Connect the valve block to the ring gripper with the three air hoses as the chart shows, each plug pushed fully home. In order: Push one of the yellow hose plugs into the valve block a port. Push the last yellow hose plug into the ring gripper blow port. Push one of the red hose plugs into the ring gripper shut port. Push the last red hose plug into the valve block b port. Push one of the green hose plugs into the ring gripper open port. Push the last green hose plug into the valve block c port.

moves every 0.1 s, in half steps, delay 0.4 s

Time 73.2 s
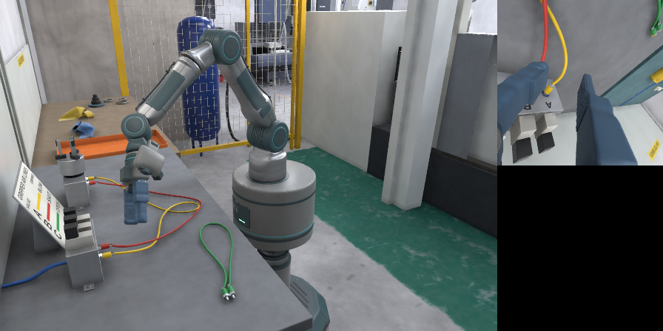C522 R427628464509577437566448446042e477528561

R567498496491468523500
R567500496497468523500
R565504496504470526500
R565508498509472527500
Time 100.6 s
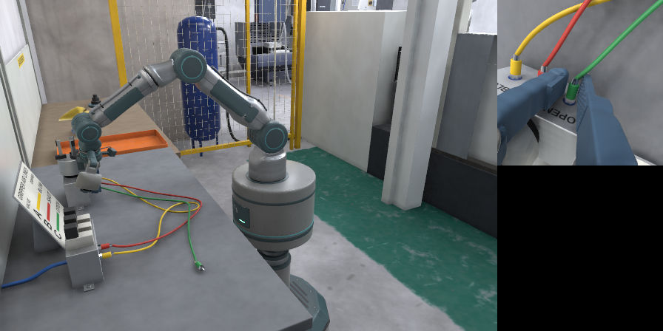C522 R362646551486596525540528413017e449543570

hold
hold
hold
hold
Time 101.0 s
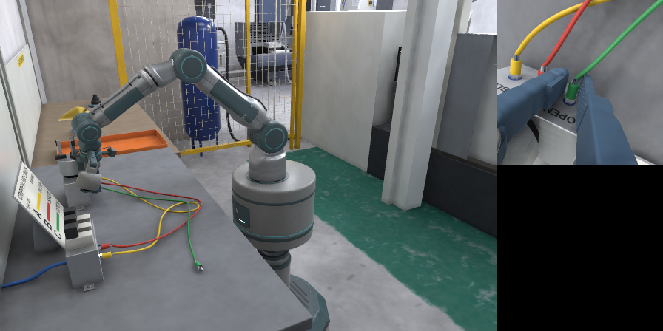C522 R362646551486596525540528413017e449543570

hold
hold
hold
hold
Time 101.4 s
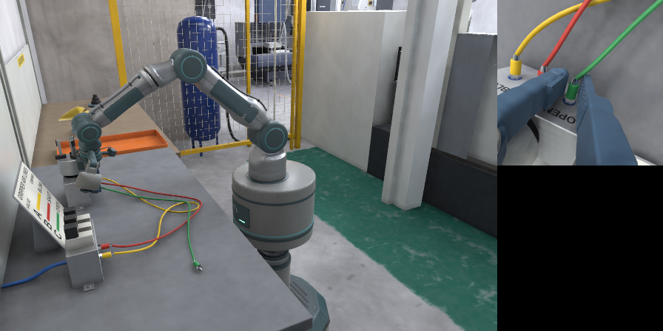C522 R362646551486596525540528413017e449543570

hold
hold
hold
hold
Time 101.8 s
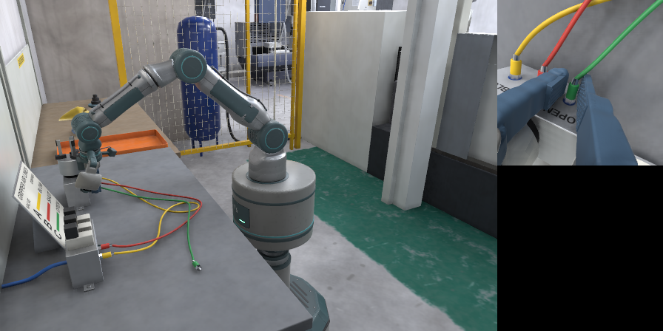C522 R362646551486596525540528413017e449543570

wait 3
R502496500
R505486497
R510472491
R520454489
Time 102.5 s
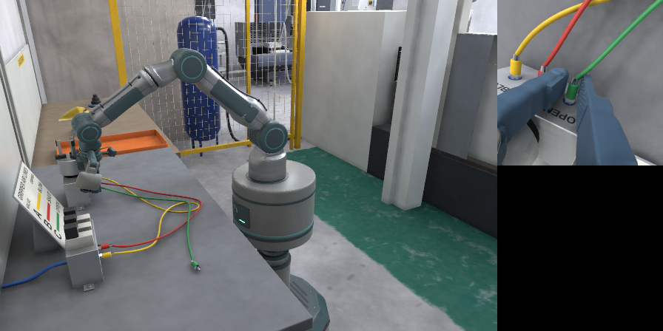C522 R362646551486596525540528413017e449543570

R528442489500498502500
R540440486501494506500
R549448480503488512525
R554464468505480519500
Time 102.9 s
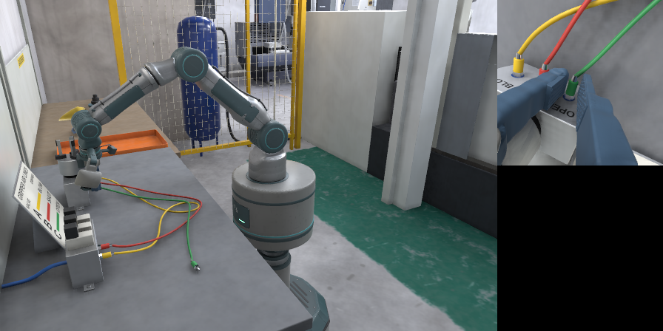C522 R364643550486596524540528413017e450542570

R555474458508474525500
R556484449510470524500
R555488445512470524500
R553490446512470524500
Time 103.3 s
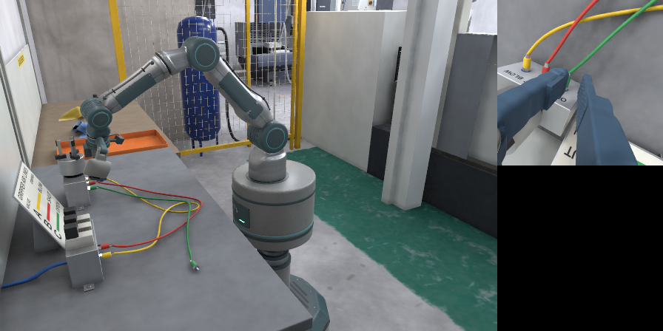C522 R372633546479595525544532416017e460534571

R555490445513468521500
R555492447515468519500
R555494445516468517500
R553494446516466517500
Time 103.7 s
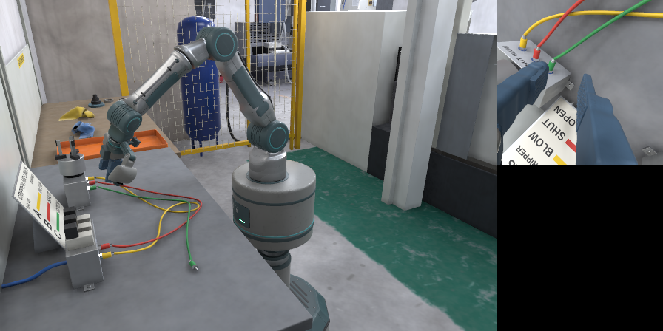C522 R382630535458587525553546429042e473526569

R555494445517466512500
R555496445518466508500
R554496443520466505500
R554498443518464500500
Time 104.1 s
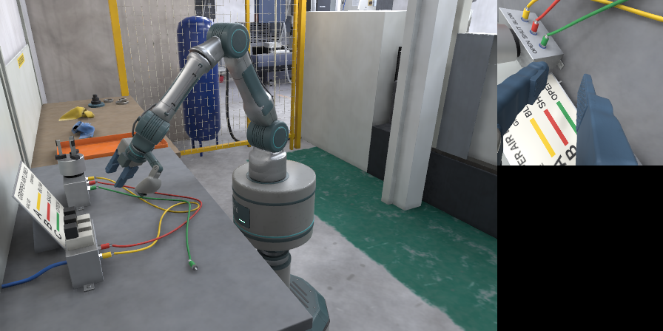C522 R393629524441577523560561448042e483523566

R556500443519464493500
R556500445518466487500
R558502444518470481500
R558502444517472477500
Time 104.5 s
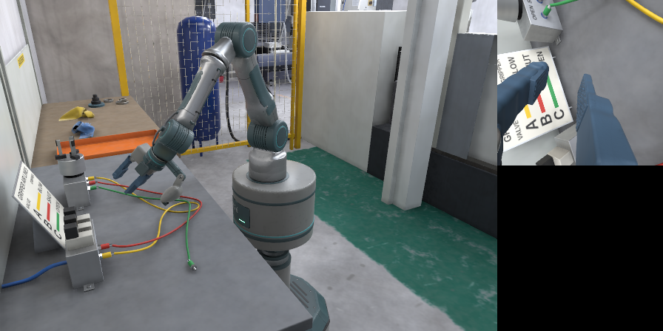C522 R404628512431571517566570473042e489523562

R560504444516474473500
R561504446515478470500
R561504446512480466500
R561506446512480464500
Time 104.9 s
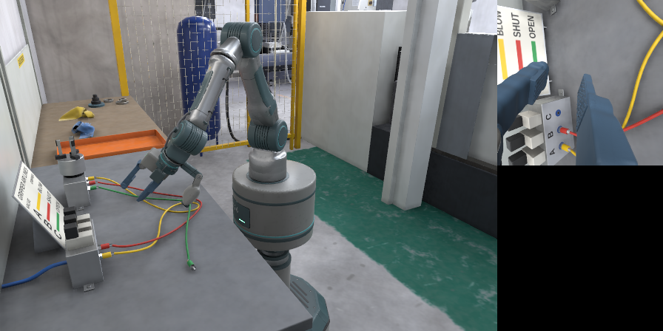C522 R416629500435575511576565499042e494523559

R561508446510480465500
R561510446507482463500
R561510446507482463500
R563510445507484463500
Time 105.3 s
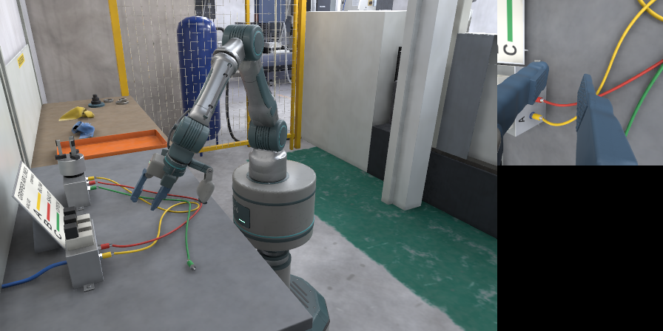C522 R428630488451586510586547518042e495524555

R563512445507484461500
R561516448505484460500
R560520450503486460500
R558526451503486460500
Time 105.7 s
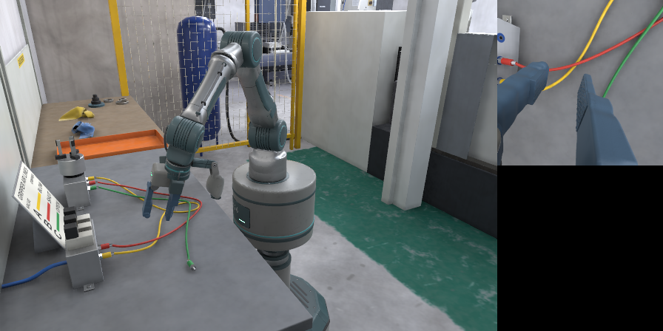C522 R440632476472595511592523533042e493529548

R556532453503488460500
R546538462503488460500
R535538475501490463500
R520532489501492469500
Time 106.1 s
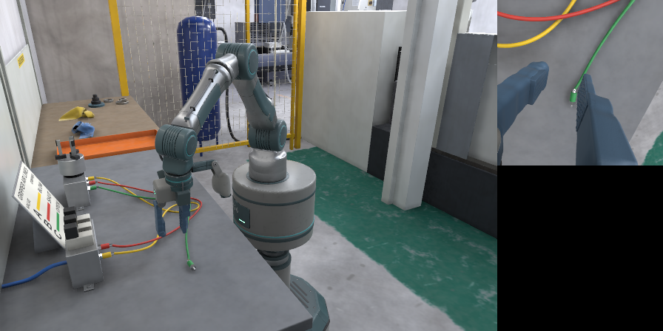C522 R453636465497599513590497543042e490536539

R510522498499494478500
R504510501
R500500502499500496500
hold
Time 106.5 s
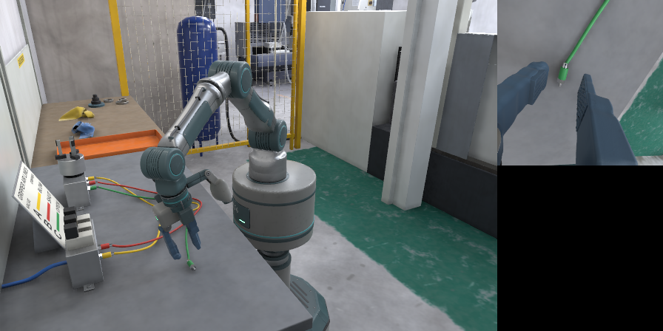C522 R462644458521596516582473551042e485548529

hold
hold
R501498504
R495506505500504500478
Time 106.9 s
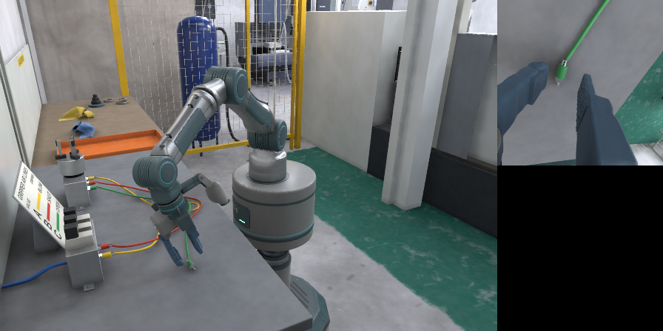C522 R462646457528595516579468552042e482552527

R481522507500510500500
R477534508500512500500
R489536505
R500530502
R503524503
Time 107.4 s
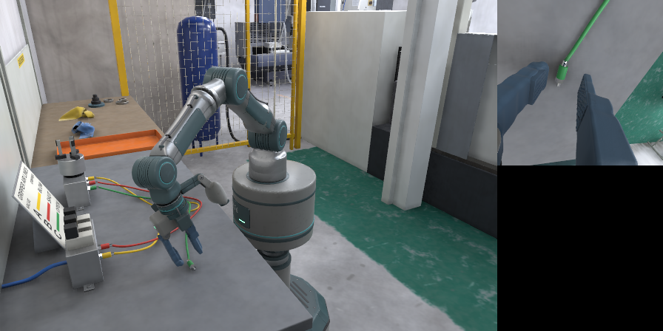C522 R462647457528595516579468551042e482552527

R501516504
R501510504
R501510504500500500481
hold
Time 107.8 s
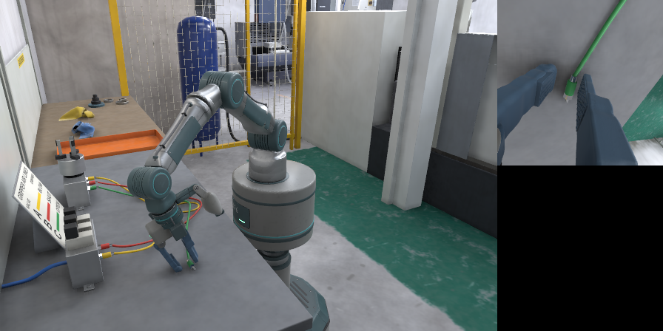C522 R459654458529594515582467547021e479555526

R503506505
hold
hold
hold
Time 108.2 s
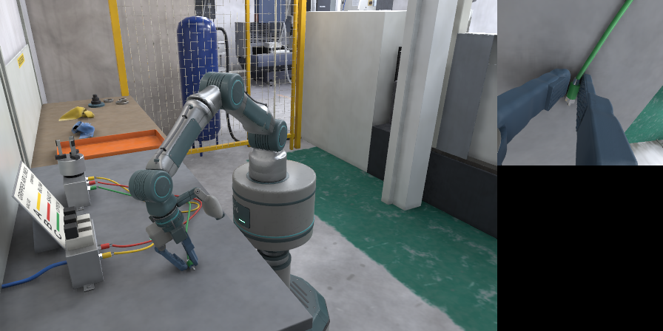C522 R459656458528595514582468547011e479555525

R503498503493506498500
R502488501485512498500
R502470500477518497500
R500452498472522496500
R496444499468524496500
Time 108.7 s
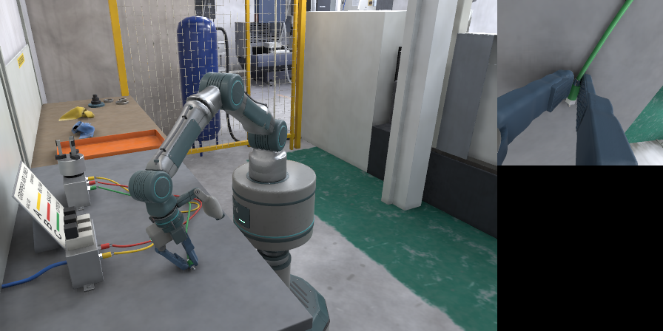C522 R459656458528595514582468547011e479556525

R490444502468526494500
R486444503469526493500
R481446507473528490500
R478450510472528488500
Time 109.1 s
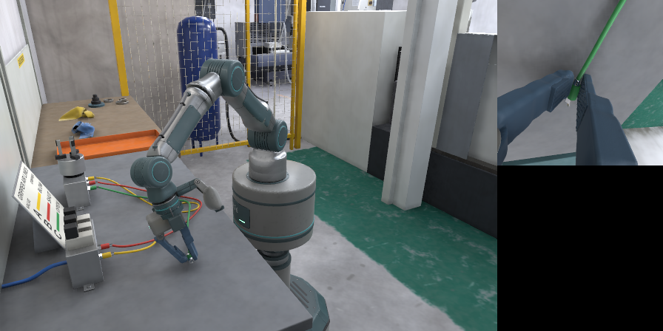C522 R459650457531595495587473541011e480547533

R472454513474528488500
R467460516476528485500
R464466519478528485500
R458472523479530482500
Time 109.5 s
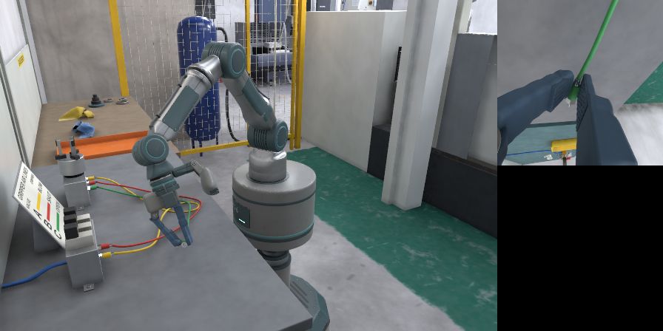C522 R456640458533589469593476529011e480536545

R457478525483532481500
R457484525487532479500
R457490525492532477500
R455494527499532478500
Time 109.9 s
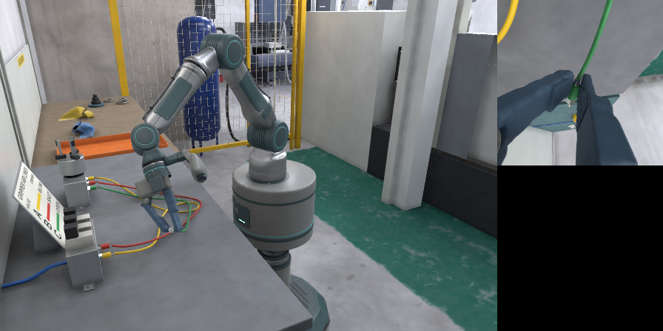C522 R449633461533579449594470514011e479531554

R453498528505532478500
R453502526509530479500
R452504524514530480500
R452510524518530481500
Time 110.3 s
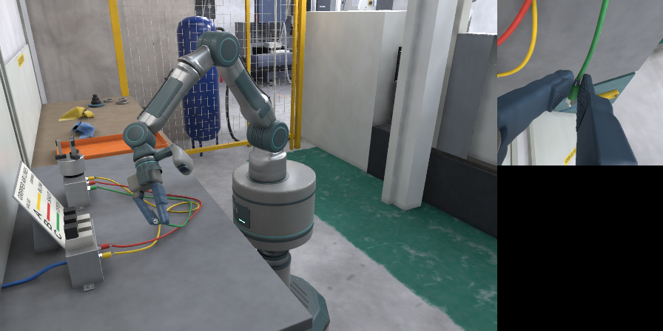C522 R439630465531570435590456496011e475529560

R452512522521530485500
R451516518523530486500
R452518514526528487500
R455524511527528491500
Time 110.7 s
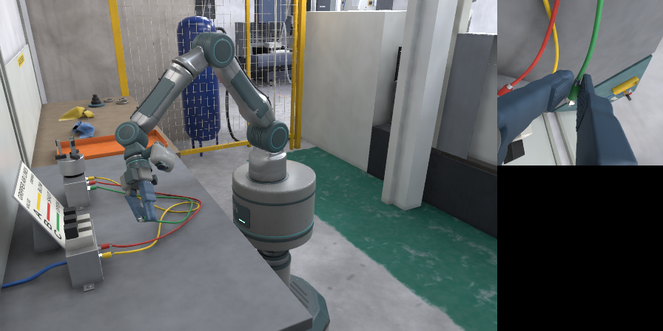C522 R430631471527570434579444474011e471530562

R455526509527528493500
R458528504528528495500
R457530500530528497500
R465530498531526499500
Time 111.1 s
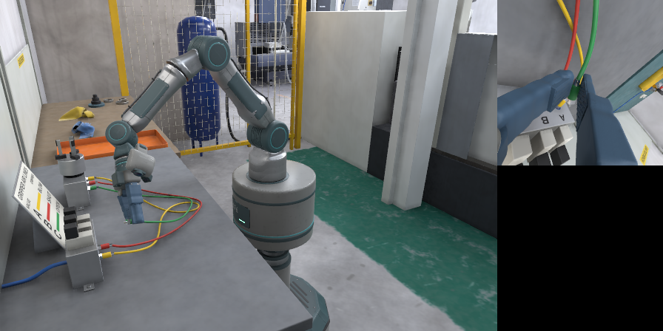C522 R420635474522578441565443449011e468532562

R471526499529526501500
R479520499523520503500
R487512499515514502500
R494504501506508501500
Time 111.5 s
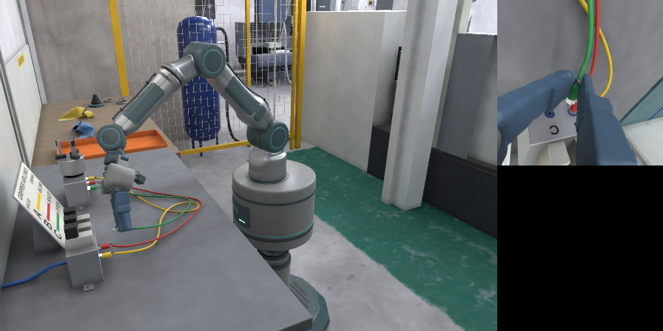C522 R410641474515588455551454427011e464537557

hold
hold
hold
hold
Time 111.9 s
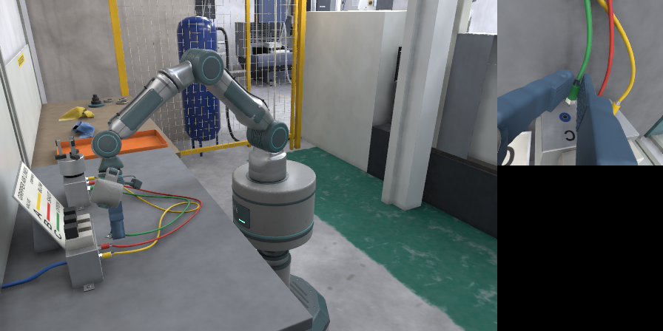C522 R406646473510594466541466415011e463541552

hold
R503498503
hold
hold
R501496504
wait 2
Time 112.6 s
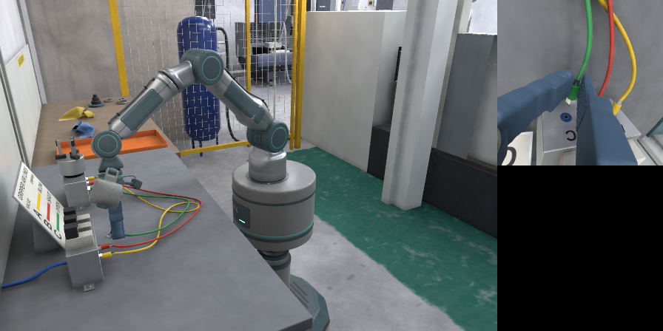C522 R406646474510594466540465415011e463541552

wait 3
R493496496
R485496491500502502500
R479498489
R477498489
R479496491
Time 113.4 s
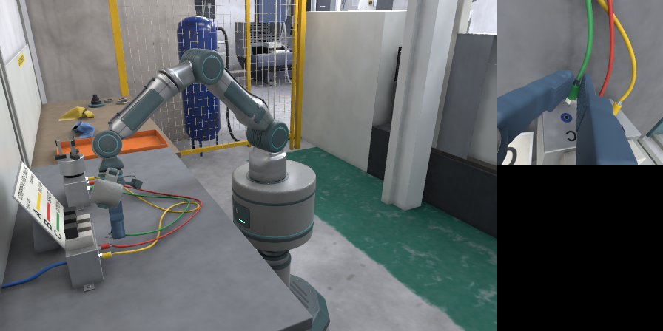C522 R407646474510594466540465415011e463541552

R482496494
R484498494
R482498492
R479498491
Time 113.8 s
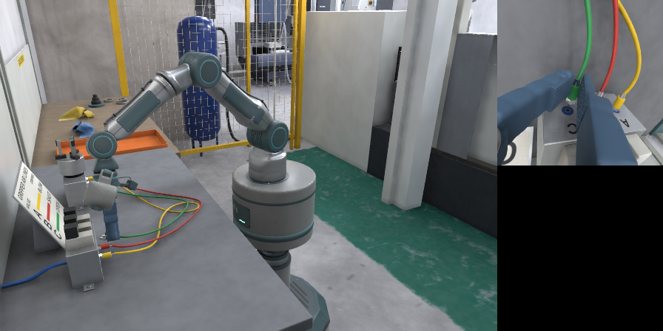C522 R403646471509594467540466415011e461544550

R479498491
R484498494
hold
hold
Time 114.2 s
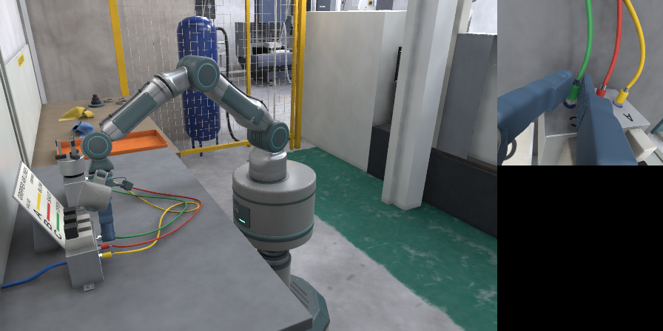C522 R400645471509594467539466414010e459547549

R496498499
R503498503
R505498505
hold
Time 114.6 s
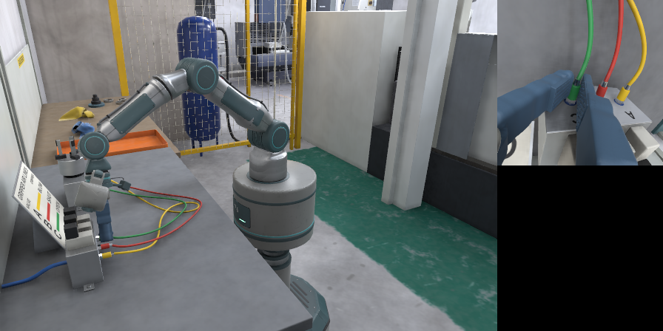C522 R399645470510594468539466414010e458548548

hold
R500496502
R496498501500500500510
R496498501500500500506
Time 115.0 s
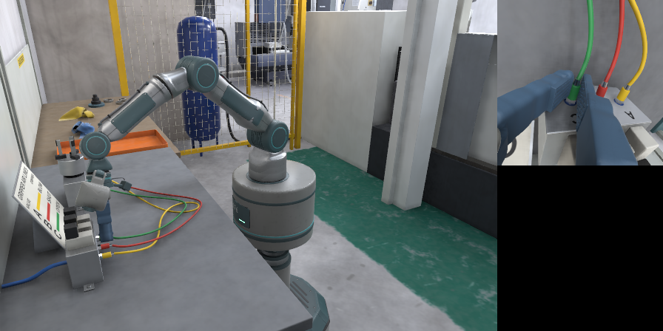C522 R399645470509594467540466415010e459546549

hold
hold
R500498502
R502496501
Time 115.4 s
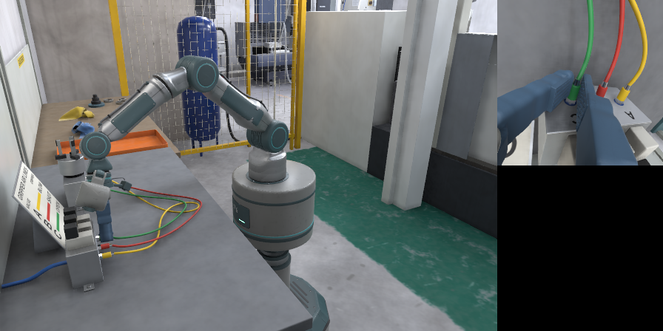C522 R399645470509594467540466415010e459546549

R506496501
hold
hold
R500496502
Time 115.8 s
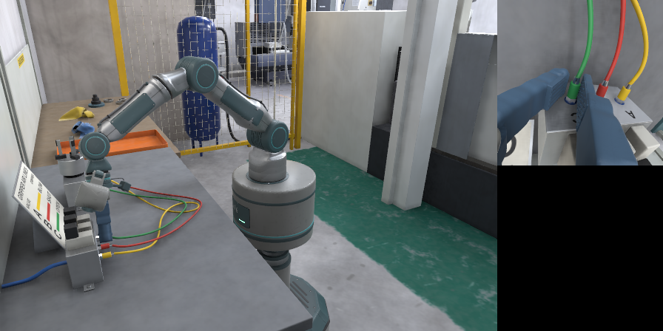C522 R399646470509594467540466415017e459547549

hold
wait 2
R501482506
R505464511
R512440524
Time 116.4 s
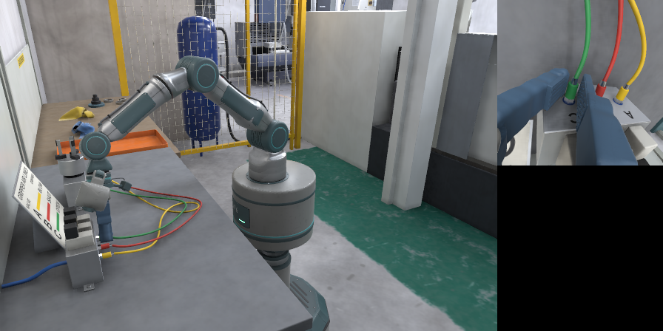C522 R400645470509594467540466415017e459547549

R521428536
R533426550499500506500
R545436559499502515540
R553442565497504523540
R556446567496506528540
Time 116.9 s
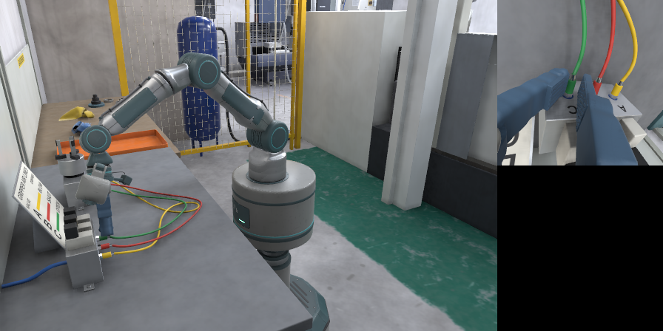C522 R401639471509594467540466415017e461543551

R556448567495506530540
R553452565496504532527
R548456560497504532500
R542462552497506530500
